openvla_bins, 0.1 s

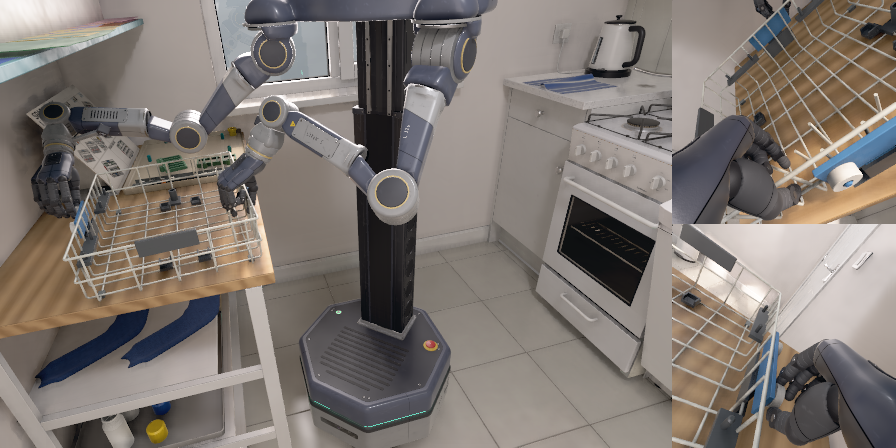R -606 -31 952, 14 95 27, 19 24 -95, 18, tips 16 30 124, 21 66 126, 4 59 124, -12 58 122, -28 60 109. L -217 -32 945, 6 86 50, 94 -21 25, 10, tips 15 -29 125, 15 -64 125, 6 -43 75, -10 -40 66, -21 -39 59. Base. Camera 1328, -6 -86 -50

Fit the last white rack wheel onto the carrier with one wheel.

128 128 128 128 128 128 6 127 128 128 128 128 128 128 128 128 128 128 128 128 128 128 128 128 128 128 128 128 24 128 128 128 128 128 128 128 128 128 128 128 128 128 128 128 128 128 128
